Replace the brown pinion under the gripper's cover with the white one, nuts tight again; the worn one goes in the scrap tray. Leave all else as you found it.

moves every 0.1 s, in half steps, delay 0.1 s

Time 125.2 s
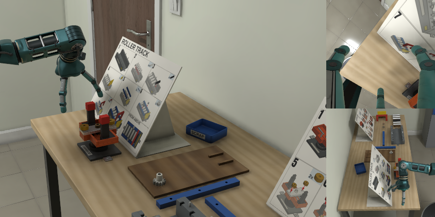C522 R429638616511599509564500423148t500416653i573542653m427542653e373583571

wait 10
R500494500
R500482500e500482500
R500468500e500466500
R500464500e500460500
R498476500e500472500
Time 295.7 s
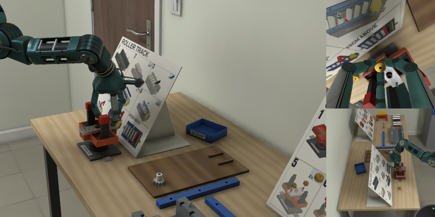C522 R465634563500600500440500420024t500479653i518510653m482510653e390576566

Rt500501499i498499499m502499499
R500502500t500506497i492496495m508495495
Rt500511496i488493493m513492493
R500500500500494500500t500510496
R500500500500458500500
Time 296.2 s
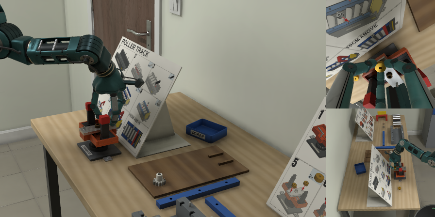C522 R465635563500600500440500420020t500481652i515509652m484509652e390576566

R500500500500420502500
R500500500500398502500
R500500500500394502500t500510495i487492493m513492493
R500500500502394500500t500512495i485491492m515491492
R500500500502400500500t500513494i484490491m516490491
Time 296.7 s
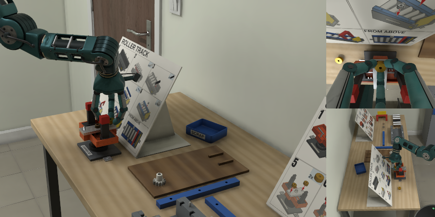C522 R465635563500600499510499401020t500481652i515509652m484509652e401568563

R500498500502436500500
R500498500500472502500
Rt500510495i486492492m514492493
Rt500508497i488493494m511493495
Rt500506498i491495496m509495496
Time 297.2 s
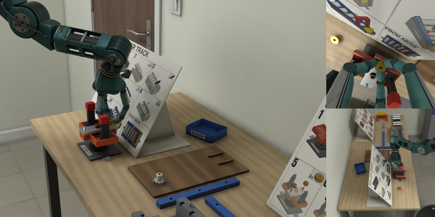C522 R465635563500600500547500412020t500482652i515509652m484509652e411560562

R500500500500502500500t500502499i497498499m503498499
Rt500500499i501500500m500500499
R500500500500504500500t500499500m499501500
R500500500500510500500t500499500i501501500m499501500
R500500500500542500500t500498500i502501500m498501500
R500502500498580500500t500496499i503502499m497502499
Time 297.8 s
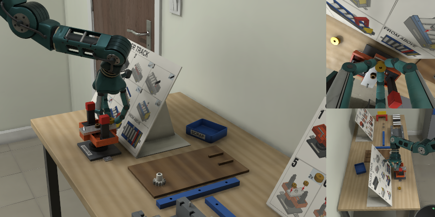C522 R465634563500600500544500410024t500480652i517510653m483510653e411560562

R498500500500600498500t500496499
R498500500500604498500t500498500i503502500m498501500
R498500500500604498500m498501501
R500500502500598500500
R500500502500564500500
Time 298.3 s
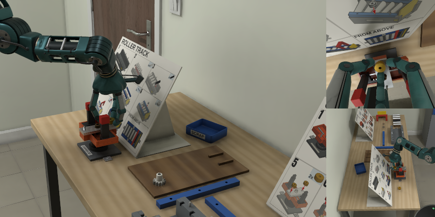C522 R465635562500600500465499406032t500475652i521512652m479512652e395572564

R500500502
hold
hold
Rt500502501i498499500m503498500
Rt500504501i496497500m505497500
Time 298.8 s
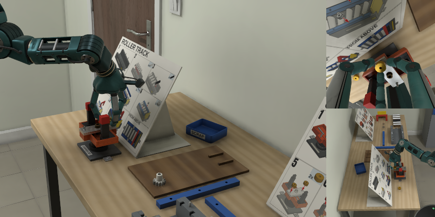C522 R465634563500600500440500420032t500476652i521512652m479512653e391575566

Rt500505500
Rt500506500i495497500m505497500
Rt500506500i495497500m505497500
Rt500502499i498499499m502499499
Rt500506496i492496495m508495495
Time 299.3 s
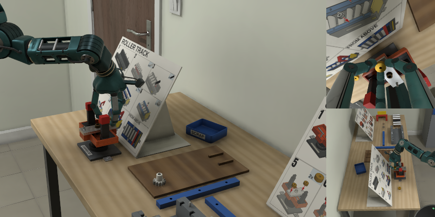C522 R465634563500600500440500420022t500481654i517510653m484509654e391575566

Rt500511494i486492492m514492491
R500500500500496500500t500514493i483490490m517490490
R500500500500474500500t500513494i484491491
R500498500500448500500
R500498500500434500500i485491492
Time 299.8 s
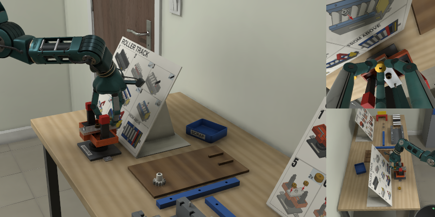C522 R465635563500600499450499413019t500482652i516509652m485509652e392575565

R500498500502436500500
R500498500502458500500
hold
hold
R498500500500500500500
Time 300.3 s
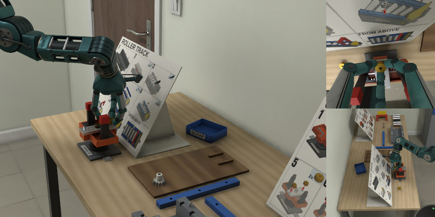C522 R465635563500600500485500401019t500482652i516509652m485509652e399570563

hold
R500500500
R500498500
R500494500
R500492500
hold
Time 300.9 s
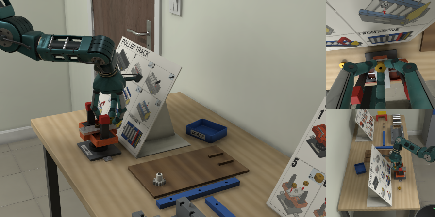C522 R465634563500600500485500401019t500482652i516509652m485509652e399570563

hold
R500498500
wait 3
R500492500
R500482500
R500466500500504500500
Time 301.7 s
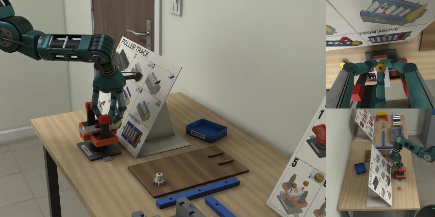C522 R465632563500600500485500401019t500482652i516509652m485509652e399570563

R496454501500508500500
R485440508500516500500
R469434518500524500500
R445448534500530500500
R422470549500534502500
